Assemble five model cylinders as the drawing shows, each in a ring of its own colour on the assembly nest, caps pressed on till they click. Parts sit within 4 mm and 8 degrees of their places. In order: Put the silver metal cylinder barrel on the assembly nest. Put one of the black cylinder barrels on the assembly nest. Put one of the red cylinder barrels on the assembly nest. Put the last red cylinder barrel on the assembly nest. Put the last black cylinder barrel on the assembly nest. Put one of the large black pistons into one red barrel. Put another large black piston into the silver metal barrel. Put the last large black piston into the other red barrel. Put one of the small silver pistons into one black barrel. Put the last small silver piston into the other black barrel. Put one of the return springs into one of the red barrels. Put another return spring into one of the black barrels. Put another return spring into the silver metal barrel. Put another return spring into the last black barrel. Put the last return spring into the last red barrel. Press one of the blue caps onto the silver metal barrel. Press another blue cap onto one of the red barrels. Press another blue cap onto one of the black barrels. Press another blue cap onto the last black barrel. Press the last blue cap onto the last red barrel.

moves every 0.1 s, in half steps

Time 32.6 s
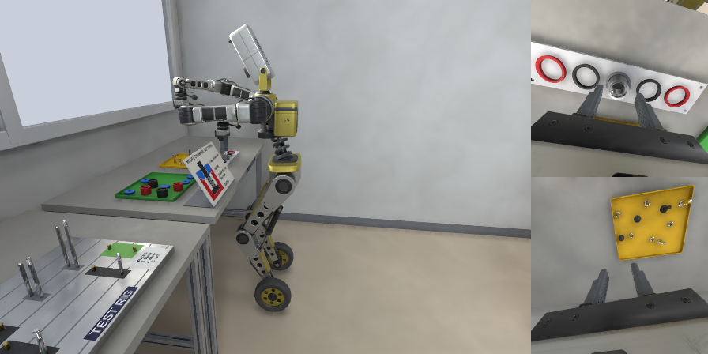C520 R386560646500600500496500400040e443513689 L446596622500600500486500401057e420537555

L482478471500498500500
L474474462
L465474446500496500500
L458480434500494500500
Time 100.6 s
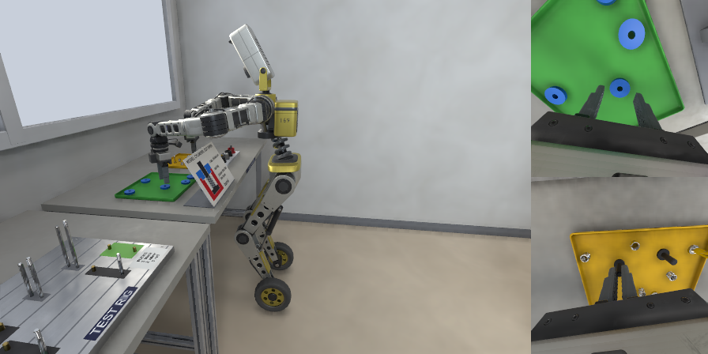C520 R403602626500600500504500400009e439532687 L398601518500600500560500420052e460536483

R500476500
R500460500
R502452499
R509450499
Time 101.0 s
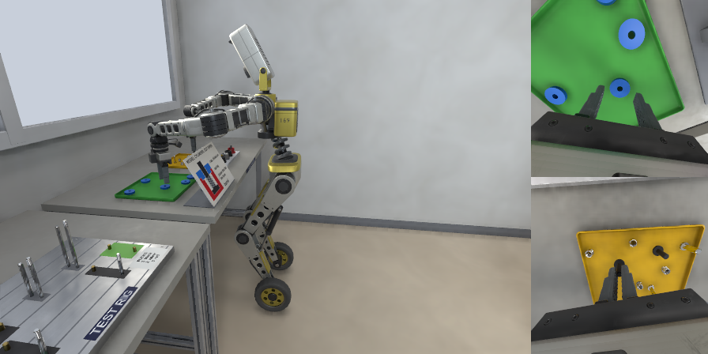C520 R403594626500600500504500400009e439528687 L398601518500600500560500420052e460536483

R518454498
R533462496
R547470496e510474515
R563478495
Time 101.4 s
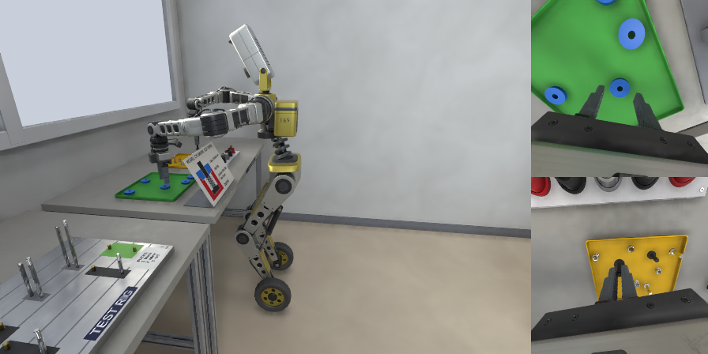C520 R409586625500600500504500400009e441523690 L398601518500600500560500420052e460536483

R577486494
R586494493
R586498493
R582502495
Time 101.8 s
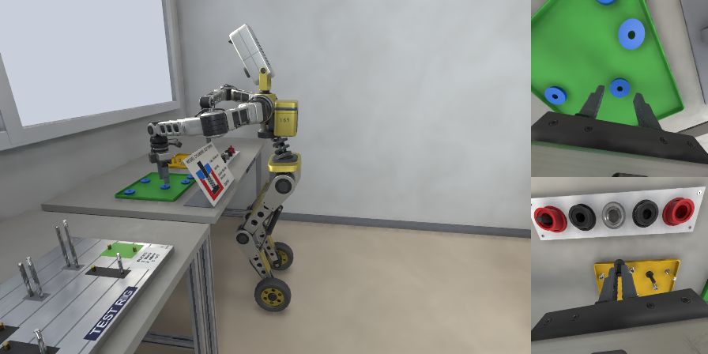C520 R427584624499600500504500400009e443520694 L398601518500600500560500420052e460535483

R577504494
R566506496
R556510495e499494498
R544514495
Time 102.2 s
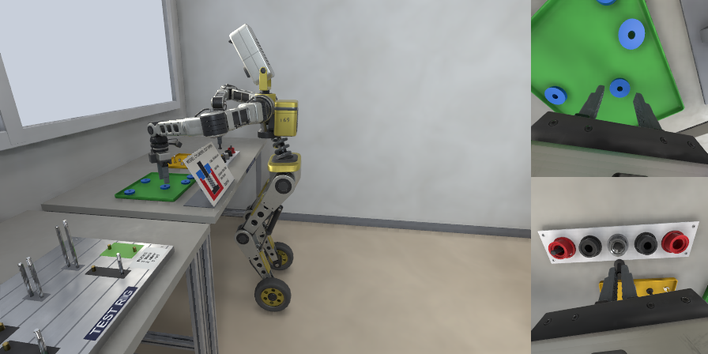C520 R442585623499600500503500400009e444520695 L398601518500600500560500420052e460535483

R534518497
R519520500
R506516498
R502510499
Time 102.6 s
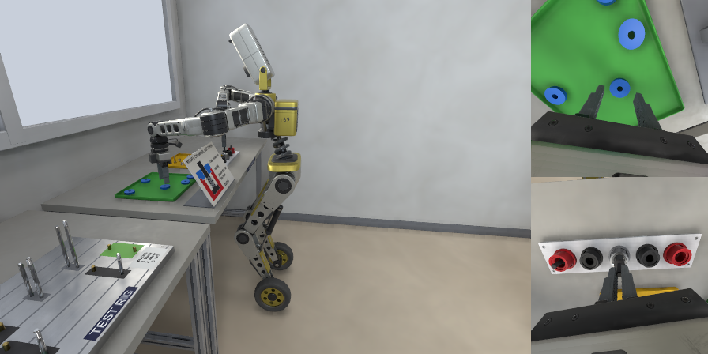C520 R446589623500600500504500400009e443521694 L398601518500600500560500420052e460535483

hold
hold
hold
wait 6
R500504500
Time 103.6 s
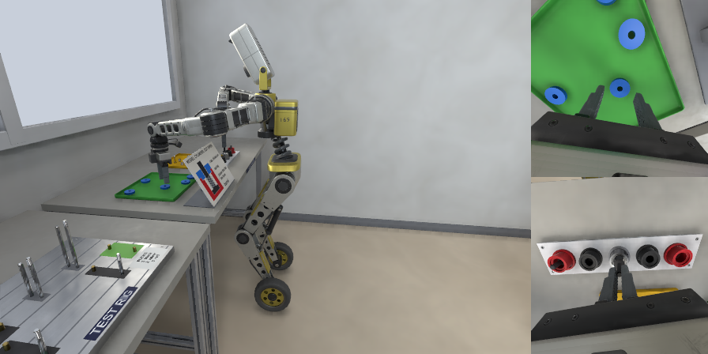C520 R446590623500600500504500400009e443521694 L398601518500600500560500420052e460535483

R501508502
R503510501
R502508499
R500508500
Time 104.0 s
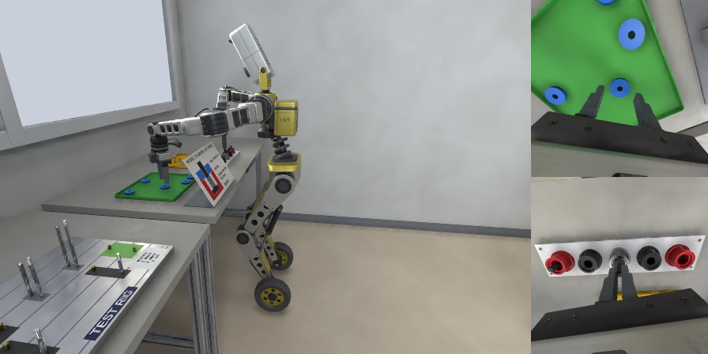C520 R447591623500600500504500400009e443522694 L398601518500600500560500420052e460535483

R500508500
R500506500
R500506500
R500506500
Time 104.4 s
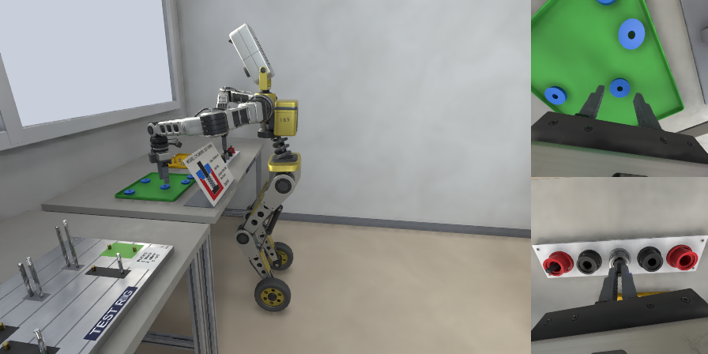C520 R447593623500600500504500400009e443523693 L398601518500600500560500420052e460535483

R500506500
R500506500
R500506500
R500508500
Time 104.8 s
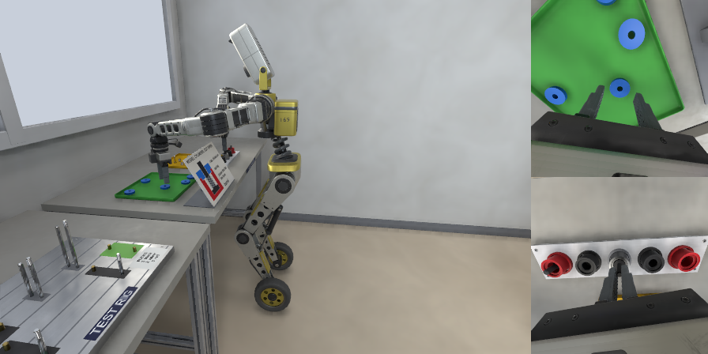C520 R447594623500600500504500400009e442524693 L398601518500600500560500420052e460535483

R500510500
R500510500
R500508500
R500510500
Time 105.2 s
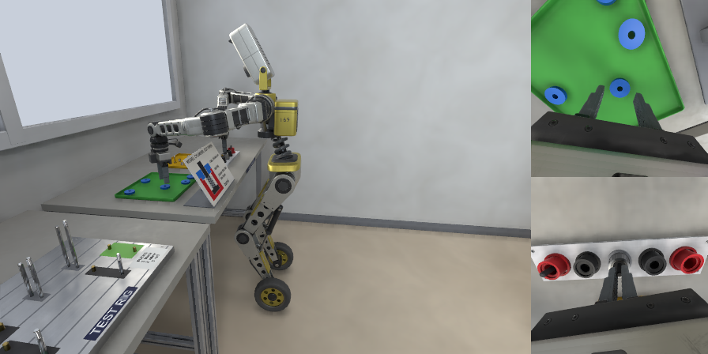C520 R447596623500600500504500400009e442525693 L398601518500600500560500420052e460535483

R500510500
R501506502
R501504502
hold
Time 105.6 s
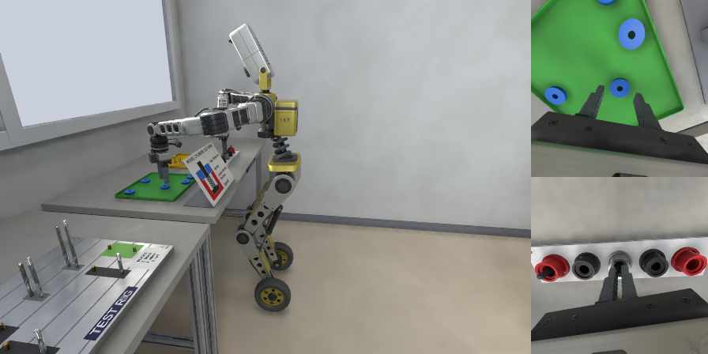C520 R447598623500600500504500400009e442526693 L398601518500600500560500420052e460535483

R500504500
R500504500
R500504500
R500504500
hold
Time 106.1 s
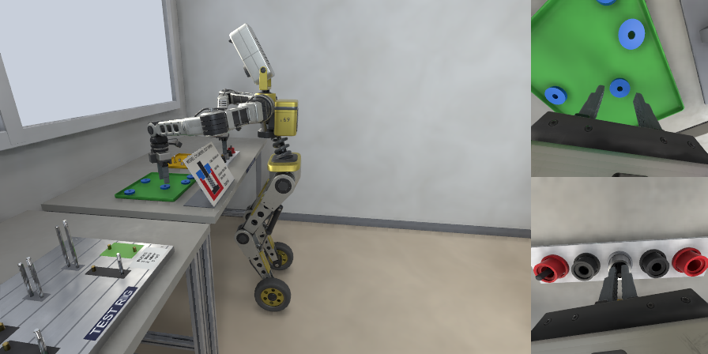C520 R447598623500600500503500400009e442527693 L398601518500600500560500420052e460535483

R500500500
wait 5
R500500500500500500517
hold
hold
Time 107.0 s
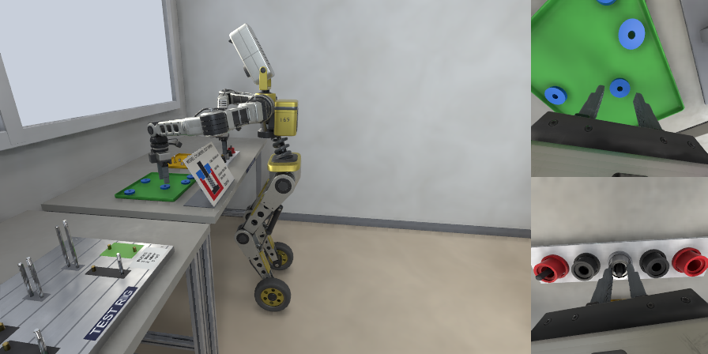C520 R447598623500600500504500400026e442527693 L398601518500600500560500420052e460535483

hold
R500498500
R500490500
R500480500
R498478501
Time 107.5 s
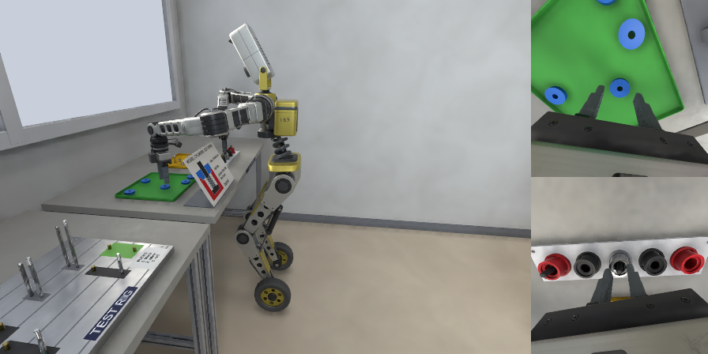C520 R447596623500600500504500400026e442526693 L398601518500600500560500420052e460535483

R498482501
R500490500
hold
hold
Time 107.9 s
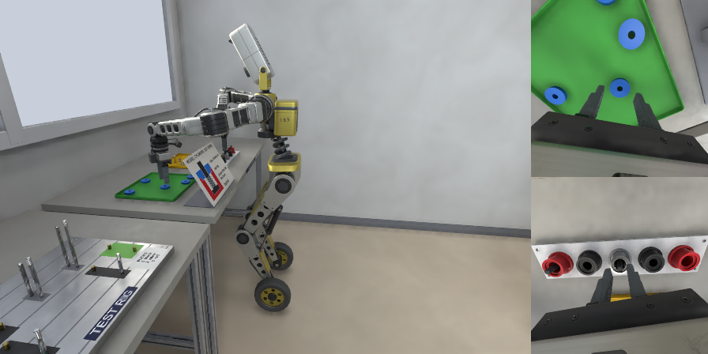C520 R447594623500600500504500400026e443524694 L398601518500600500560500420052e460535483

R490496495
R476492489500498500500
R463490483
R452490481
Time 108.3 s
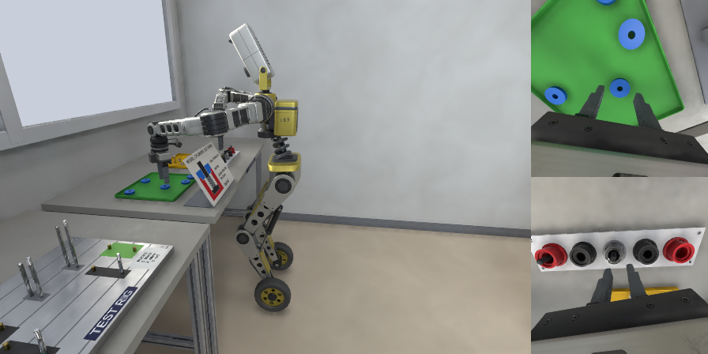C520 R441592620500600500504500400026e442524692 L398601518500600500560500420052e460535483

R437490476500498500500
R427492471500496500500
R421496465500494500500
R418498465500494500500
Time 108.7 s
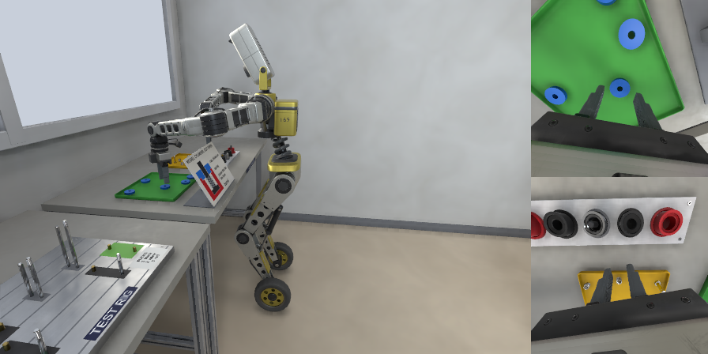C520 R425591614501600500508500400026e439524685 L398601518500600500560500420052e460535483

R420500468498494501500
R424504470499494503500
R432508472
R442510476500496500500
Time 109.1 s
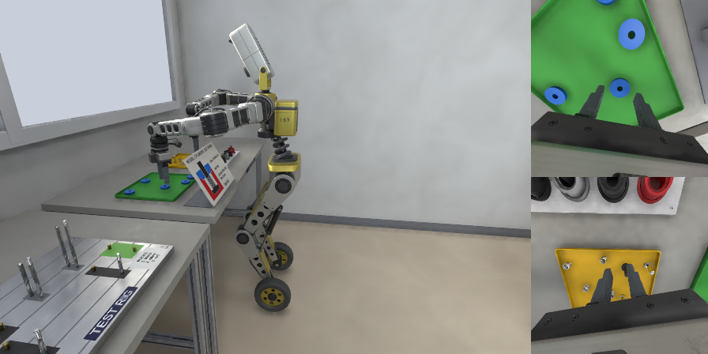C520 R409592607501600500511500401026e436527675 L398601518500600500560500420052e460535483

R456514483
R468520487499498503500
R483522492
R493518497
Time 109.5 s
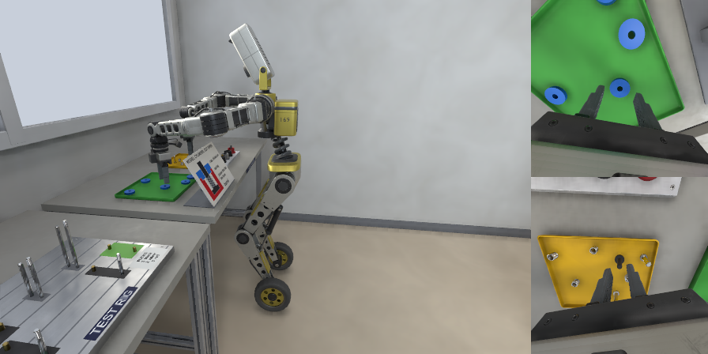C520 R404596605500600500513500401026e435530669 L398601518500600500560500420052e460535483

R500512500
R500504500
R500500500
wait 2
R500506500
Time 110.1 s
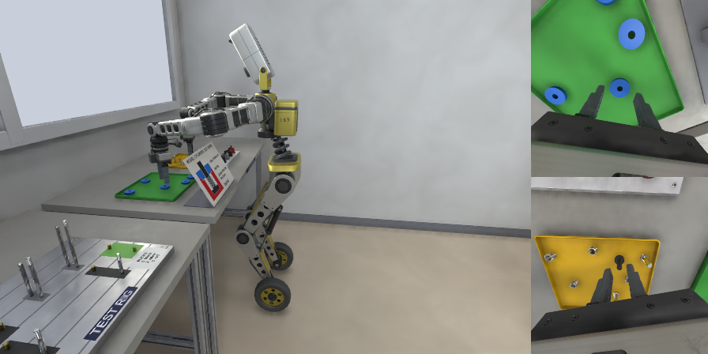C520 R404597605500600500513500401026e435530669 L398601518500600500560500420052e460535483

R502514499
R502520499
R500518500
R500516500
